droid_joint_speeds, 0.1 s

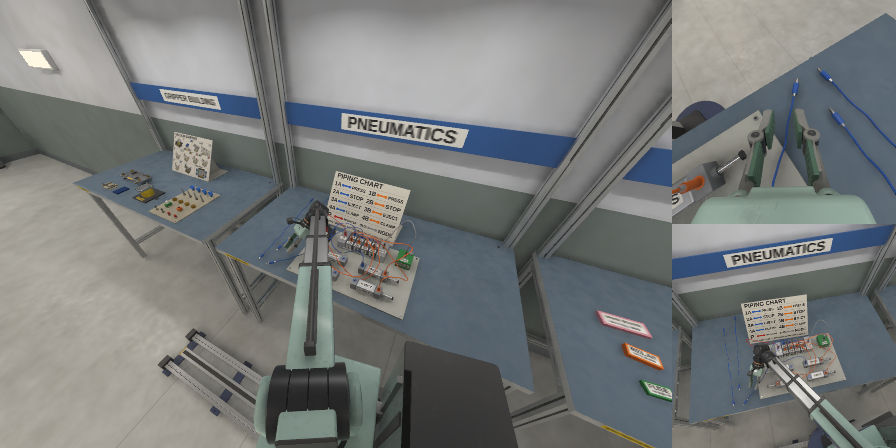R joints 72 82 132 132 42 -105 64, 386 -560 85, 51 54 -67, 72 -69 0, 25. Torso joints 712. Base. Camera -22 88 852, 20 -74 -65, -96 -27 0

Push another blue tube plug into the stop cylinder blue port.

[0.02, -0.11, -0.018, -0.018, 0.30, 0.21, 0.22, 0.74, 0.000, 0.000, 0.000, 0.00]
